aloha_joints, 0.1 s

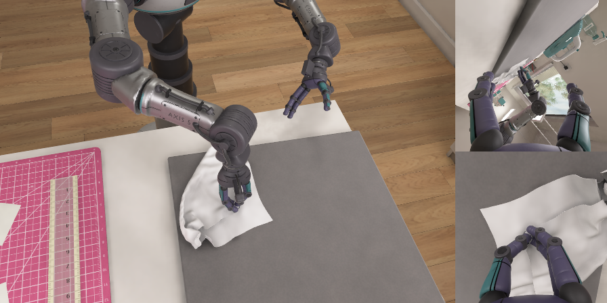R joints 93 51 82 59 -97 -78 145, 442 -381 882, 17 -17 -97, -72 -70 0, 0, tips 0 -4 97, 8 0 98, -8 0 98. L joints 73 1 103 47 132 34 -23, 466 -133 921, 23 -93 -29, 74 -3 67, 83, tips 0 50 95, 8 -49 96, -8 -49 96. Torso joints 274. Camera 583 -679 1510, -28 51 -82, 85 52 3
[1.272, 0.015, 1.805, 0.814, 2.297, 0.600, -0.408, 1.00, 0.000, 0.050, 0.095, 0.008, -0.049, 0.096, -0.008, -0.049, 0.096, 1.629, 0.892, 1.423, 1.031, -1.689, -1.357, 2.534, 0.00, 0.000, -0.004, 0.097, 0.008, 0.000, 0.098, -0.008, 0.000, 0.098, 0.274]

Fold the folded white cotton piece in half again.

[1.272, 0.015, 1.805, 0.814, 2.297, 0.600, -0.408, 1.00, 0.000, 0.050, 0.095, 0.008, -0.049, 0.097, -0.008, -0.049, 0.097, 1.629, 0.892, 1.423, 1.031, -1.689, -1.357, 2.533, 0.00, 0.000, 0.006, 0.092, 0.008, -0.008, 0.094, -0.008, -0.008, 0.094, 0.274]
